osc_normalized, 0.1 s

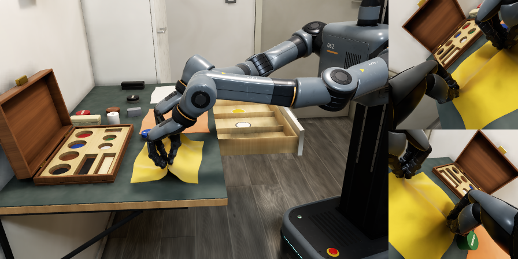R 763 8 854, 1 0 -100, 99 -12 1, 0, tips 17 34 122, 23 46 123, 6 45 123, -13 48 121. L 811 168 854, 1 0 -100, -89 45 -1, 0, tips 16 -36 124, 24 -50 125, 6 -48 124, -13 -47 121. Base. Camera 956 947 1296, -26 -87 -41, -95 30 -4

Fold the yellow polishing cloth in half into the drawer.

[-0.012, 0.005, 0.057, 0.000, 0.000, 0.000, 1.00, 0.000, 0.000, 0.000, 0.000, 0.000, 0.000, 0.000, 0.000, 0.000, 0.000, 0.000, 0.000, -0.009, 0.005, 0.058, 0.000, 0.000, 0.000, 0.99, 0.000, 0.000, 0.000, 0.000, 0.000, 0.000, 0.000, 0.006, -0.001, 0.000, 0.000, 0.000, 0.000, 0.000, 0.000]
